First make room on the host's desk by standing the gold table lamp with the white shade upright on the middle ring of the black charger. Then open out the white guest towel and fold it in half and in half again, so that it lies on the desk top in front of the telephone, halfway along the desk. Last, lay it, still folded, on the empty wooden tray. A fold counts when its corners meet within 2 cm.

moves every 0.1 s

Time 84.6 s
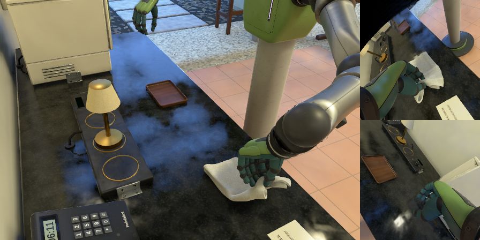C536 R466606558500600501435501424031t515524624i521569625m504570625r488569621l472572609e504564658 L546625367507599487542485411002t517461625i524444626m504445625r487451621l472449609e607580411

L484496538489498494500
L483510537487499493500
L483521536486500493500
L482527534487500494500
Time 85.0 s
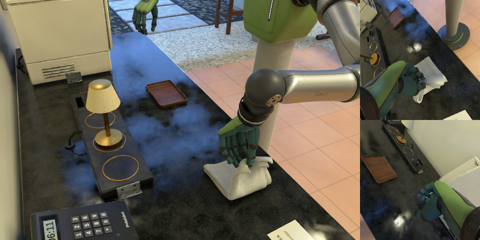C536 R466606558500600501435501424031t515524624i521569625m504570625r488569621l472572609e504564658 L538626384518592466541461418002t517462625i524445625m504446625r487451621l472449609e612583411

L485529530490500495500
L488528524492500496500
L492525516
L495518508
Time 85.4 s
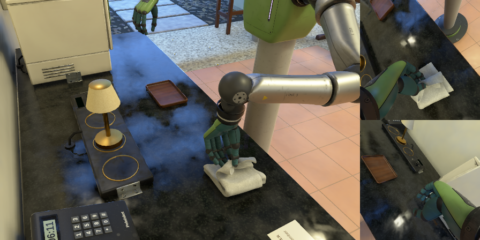C536 R466606558500600501435501424031t515524624i521569625m504570625r488569621l472572609e504564658 L533638394523586455539449423002t517462625i524445625m504446625r487451621l472449609e609589414

L498511504
hold
hold
hold
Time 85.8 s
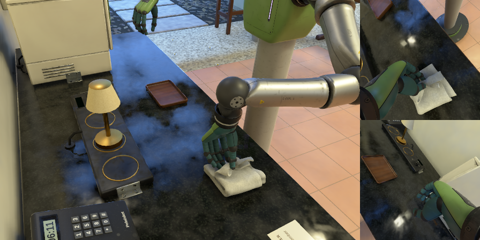C536 R466606557500600501435501424031t515524624i521569625m504570625r488569621l472572609e504564658 L533641395523586455539450423002t517462625i524445625m504446625r487451621l472449609e608590414

hold
Lt501473487i496513494m500504497r500496501l499497501
Lt499493496i498500499m500495500r500492500l498490501
Lt498511499i499489500m500488500r500482501l500483500
Lt499515500i499487500m500486501r501486500l501482500
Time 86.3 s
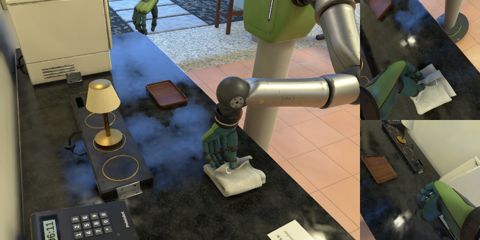C536 R466606558500600501435501424031t515524624i521569625m504570625r488569621l472572609e504564658 L533641395523586455539450423007t516463624i522441625m504441625r487443622l471440610e608590414

Lt499516501i499488500m500487501l501489499
Lt500508500i499494500m500494500r500494500
Lt500502500i500499500m500499500r500496500
Lt500499500l500499500
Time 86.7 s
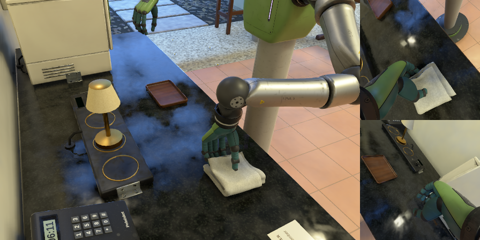C536 R466606558500600501435501424031t515524624i521569625m504570625r488569621l472572609e504564658 L533641395523586455539450423032t515477624i521430625m504430625r488431622l472429609e608590414

L498498505m500501500
L494496512
L492494516
L492492516
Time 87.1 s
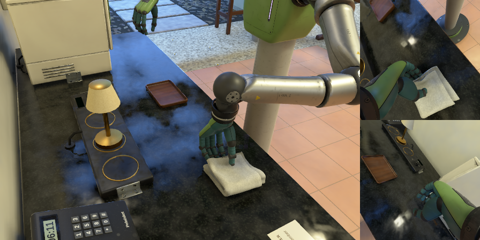C536 R466606558500600501435501424031t515524624i521569625m504570625r488569621l472572609e504564658 L531639399523586455539450423031t515476624i521430625m504430625r488430622l472428609e607591415

L494484513
L495475509
L500473499504500502500
L505479488508500504500
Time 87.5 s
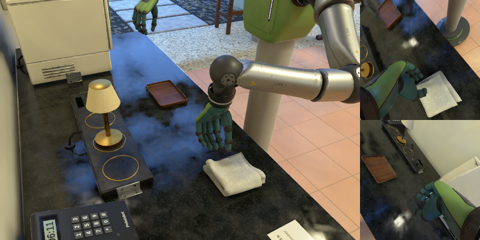C536 R466606558500600501435501424031t515524624i521569625m504570625r488569621l472572609e504564658 L528631403523587456539450422031t515476624i521430625m504430625r488430622l472428609e605589414

L509489480512500506500
L510497476514500507500
L512501474515500507500
L512502474515500507500
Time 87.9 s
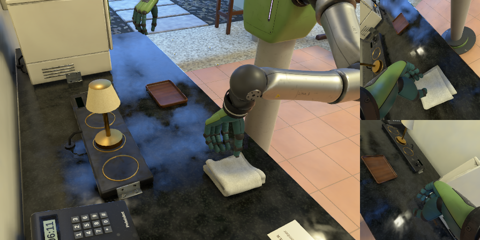C536 R466606558500600501435501424031t515524624i521569625m504570625r488569621l472572609e504564658 L533628394513596476543472414031t515476624i521430625m504430625r488430622l472428609e610587413

L511502474514499508500
L511502476514499507500
L509502480511500505500
L505502486507501504500
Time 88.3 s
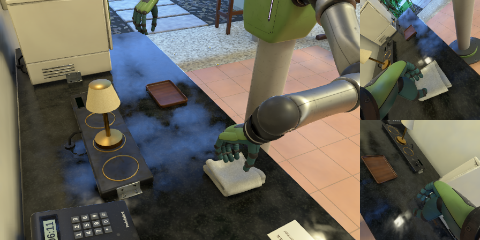C536 R466606557500600501435501424031t515524624i521569625m504570625r488569621l472572609e504564658 L537629384503600496546495411031t515476624i521430625m504430625r488430622l472428609e609586413

L503501493504500502500
hold
L500500499500500500500
hold
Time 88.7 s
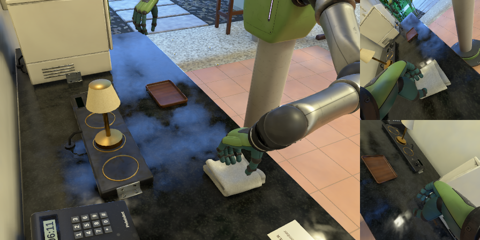C536 R466606558500600501435501424031t515524624i521569625m504570625r488569621l472572609e504564658 L538629383501600500546500411031t515476624i521430625m504430625r488430622l472428609e607586413

L500500500
L500500501
L492502505499499502500
L482504510499498505500
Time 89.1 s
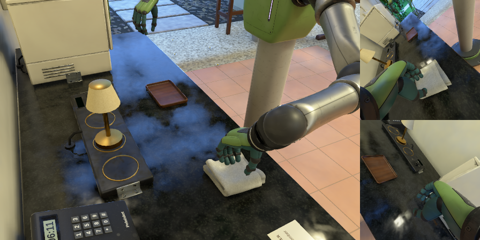C536 R466606557500600501435501424031t515524624i521569625m504570625r488569621l472572609e504564658 L537629383500600500546500411031t515476624i521430625m504430625r488430622l472428609e608587413

L473506515499497508500
L469508517498496509500
L475512514498497506500
L486516508
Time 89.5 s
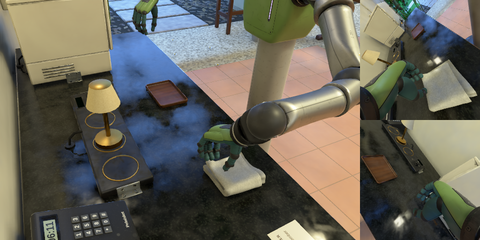C536 R466606558500600501435501424031t515524624i521569625m504570625r488569621l472572609e504564658 L525633390489599496550502413031t515476624i521430625m504430625r488430622l472428609e606592415

L493512503
hold
L500500500500500501500
hold
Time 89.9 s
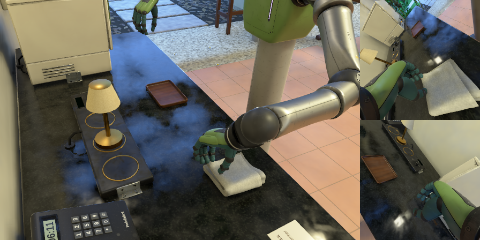C536 R466606558500600501435501424031t515524624i521569625m504570625r488569621l472572609e504564658 L523636390488599496550503413031t515476624i521430625m504430625r488430622l472428609e605593416

hold
L500505500
L499512499e499500500
L499515499
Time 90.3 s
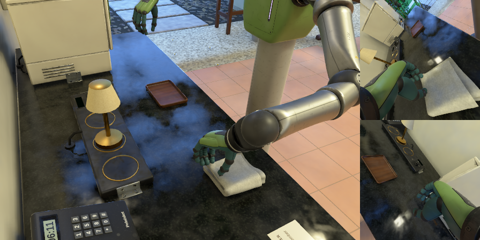C536 R466606558500600501435501424031t515524624i521569625m504570625r488569621l472572609e504564658 L523638390488599496550503413031t515476624i521430625m504430625r488430622l472428609e605593416

L499514499
L499510500
hold
L500502499
hold
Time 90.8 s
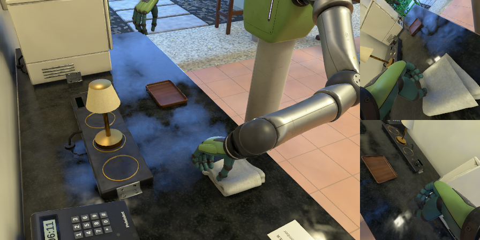C536 R466606558500600501435501424031t515524624i521569625m504570625r488569621l472572609e504564658 L522642390488599496550503413030t515475624i521431625m504430625r488430622l472428609e604594417

hold
Lt500497500i500503500m500504500r500504500l500504500
L501502498t500496500i500504500m500505500r500505500l500505500
L501502497t500496500i500504500r500506500l500505500
L502501497t500496500i500505500m500505500r500506500l500505500
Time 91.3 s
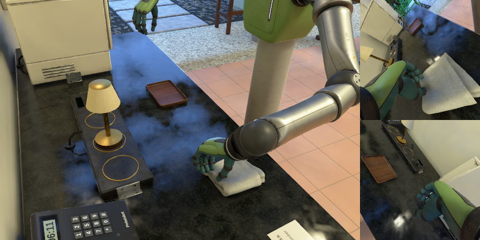C536 R466606558500600501435501424031t515524624i521569625m504570625r488569621l472572609e504564658 L523642389488599496550503413022t515472624i521434625m504435625r488436622l472433609e604594417

L502502497t500496500i500505500m500505500r500506500l500505500
L502502497t500496500i500505500m500505500r500506500l500505500
L502502497t500496500i500506500m500505500r500506500l500505500
L502502497t500496500i500507499m500505500r500506500l500505500
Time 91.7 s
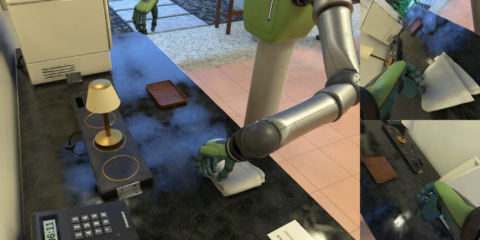C536 R466606558500600501435501424031t515524624i521569625m504570625r488569621l472572609e504564658 L523642388488599496550503413013t515468624i521438626m504441625r488443622l472439609e604594417

L502502497t500496500i500508499m500505500r500506500l500505500
Lt500495500i500508499m500505500r500506500l500505500
Lt500495500i500503499m500506500r500506500l500505500
Lt500494500m500506500r500505499l500505500
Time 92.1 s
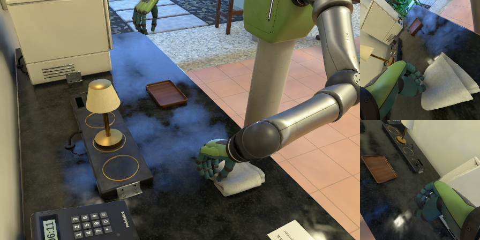C536 R466606558500600501435501424031t515524624i521569625m504570625r488569621l472572609e504564658 L524642388488599496550503413008t515466625i521440626m504446626r488451622l472446609e604594416

Lt500498499m500507499l500505500
Lt500495499i500504499m500503499r500500499
Lt501482494i499512497m501506497
Lt503470488i499518494m501508495
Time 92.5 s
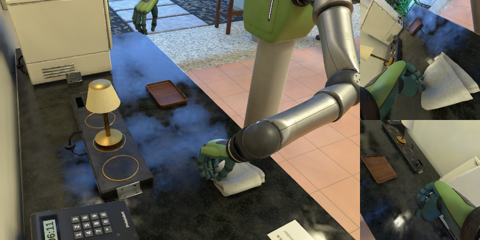C536 R466606558500600501435501424031t515524624i521569625m504570625r488569621l472572609e504564658 L524642388488599496550503413004t516464625i521440626m504448626r488452621l472450609e604594416

Lt504464482i498522491m501511494r500500501
Lt504465483r500501501
hold
Lt503470484
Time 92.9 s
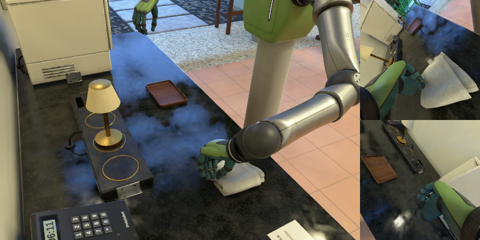C536 R466606558500600501435501424031t515524624i521569625m504570625r488569621l472572609e504564658 L524642388488599496550503413000t517458623i516441626m504449626r488452622l472450609e604594416

Ll500501500
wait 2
L499496499
L498490499
L498487499
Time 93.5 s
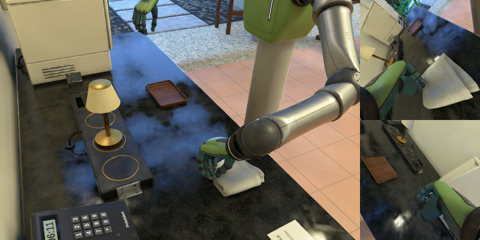C536 R466606557500600501435501424031t515524624i521569625m504570625r488569621l472572609e504564658 L523640387488599496550503413000t517458623i516441626m504449626r488452622l472451609e604593416

L499486499
L499490500
hold
L500500500
hold
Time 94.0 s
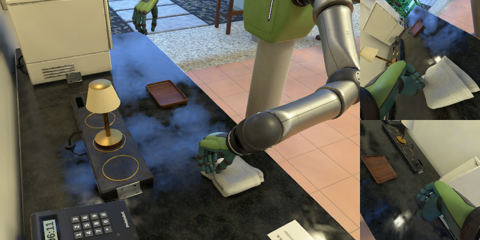C536 R466606558500600501435501424031t515524624i521569625m504570625r488569621l472572609e504564658 L523637387488599496550503413000t517458623i516441626m504449626r488452622l472451609e603592416

hold
hold
L497496498
L494493496
L495495497
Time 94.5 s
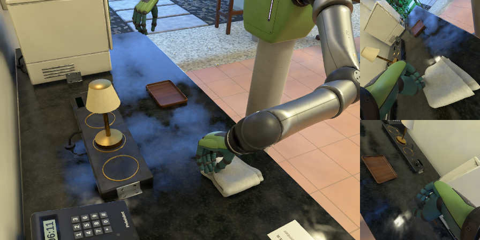C536 R466606558500600501435501424031t515524624i521569625m504570625r488569621l472572609e504564658 L522635386488599496550503413000t517458623i516441626m504449626r488452622l472451609e602591415

hold
hold
hold
L500501500
L503505501
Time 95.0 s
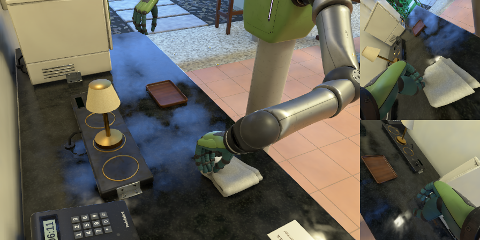C536 R466606558500600501435501424031t515524624i521569625m504570625r488569621l472572609e504564658 L521635386488599496550503413000t517458623i516441626m504449626r488452622l472451609e601591415

L505510502
L504512501
L502511501
L501507501
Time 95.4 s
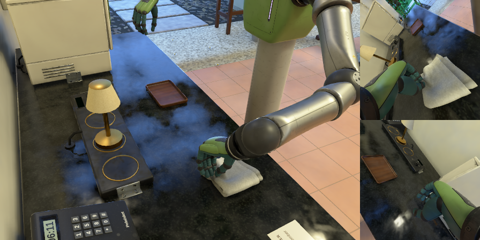C536 R466606557500600501435501424031t515524624i521569625m504570625r488569621l472572609e504564658 L523640387488599496550503413000t517458623i516441626m504449626r488452622l472451609e603592416

hold
hold
L500498499501501499500
L501495499501503498500
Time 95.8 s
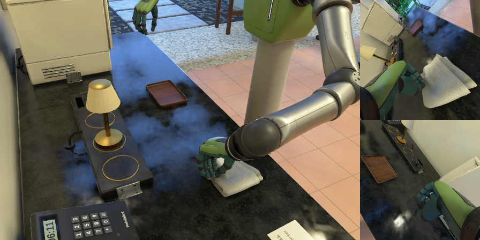C536 R466606558500600501435501424031t515524624i521569625m504570625r488569621l472572609e504564658 L523639387489599497549503413000t517458623i516441626m504449626r488452622l472451609e602592416

L500494499501504498500
L500494499501504498500
L500496499501504498500
L501498499501504499500
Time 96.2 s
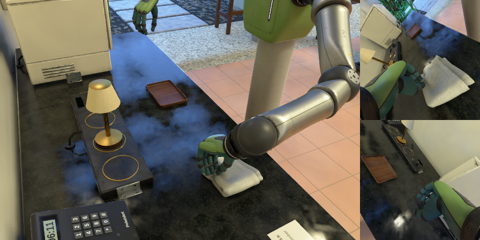C536 R466606558500600501435501424031t515524624i521569625m504570625r488569621l472572609e504564658 L523637386492600499543503410000t517458623i516441626m504449626r488452622l472451609e598590416

L501500499501504499500
L500501499501504498500
L500501499501503498500
L500501499500503499500
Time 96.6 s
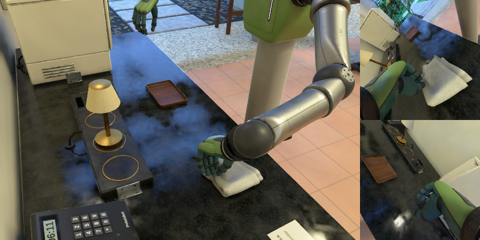C536 R466606558500600501435501424031t515524624i521569625m504570625r488569621l472572609e504564658 L524637386493600501539504408000t517458623i516441626m504450626r488452622l472451609e594589416

L500505500500503499500
L500509500
L500507500
hold
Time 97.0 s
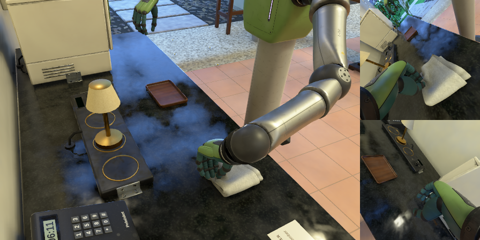C536 R466606557500600501435501424031t515524624i521569625m504570625r488569621l472572609e504564658 L524640386494600502537504407000t517458623i516441626m504450626r488452622l472451609e592589416

hold
hold
L500500501t502475487i503519492m501506495r499497500l500497500
L499500503t499494496i504506497m500492500r499489501l498488502
L499501504t498517501i504489500m500483501r499478502l499477501
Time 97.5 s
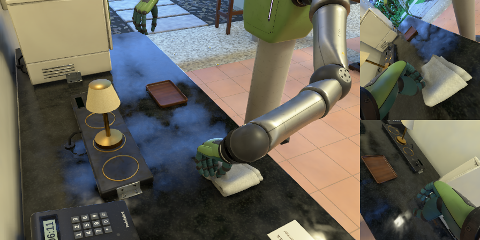C536 R466606557500600501435501424031t515524624i521569625m504570625r488569621l472572609e504564658 L523640387494600502537503407000t518458623i517440626m504448625r487449622l472447610e593590416

L499501505t497526502i503484500m500473502r500479500l500476500
L499501504t497527501i502483499m500478499r501486499
L499500504t499515501i501490500m500489499r501492498l502492499
L499495504t500506500i501497500m500498499r501494499l501496499
